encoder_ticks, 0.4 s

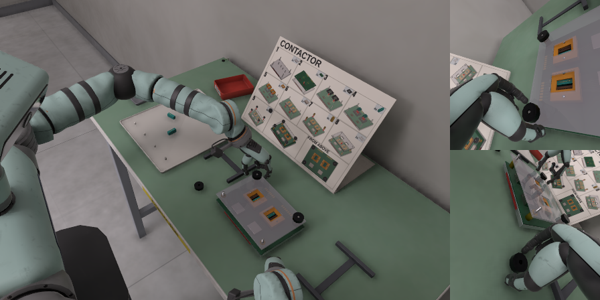R joints 61 84 -63 119 92 -45 19, 476 -238 873, 0 0 -100, 70 71 0, 25, tips 13 13 104, 13 65 106, 6 36 59. L joints 93 42 -78 81 95 -55 33, 615 20 917, 0 0 -100, -71 70 0, 27, tips 13 -12 105, 12 -66 106, 6 -36 62. Torso joints 203. Base. Camera 211 -488 1647, 36 61 -70, 86 -51 0
2746,3007,1332,3401,3092,1533,2262,25,13,13,104,13,65,106,6,36,59,3102,2522,1160,2964,3124,1417,2424,27,13,-12,105,12,-66,106,6,-36,62,203,0,0,2048

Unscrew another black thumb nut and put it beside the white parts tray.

2746,3007,1332,3400,3092,1533,2261,26,13,12,104,13,66,106,6,36,61,3102,2522,1160,2963,3124,1417,2424,22,13,-17,105,12,-60,106,6,-36,62,203,0,0,2048
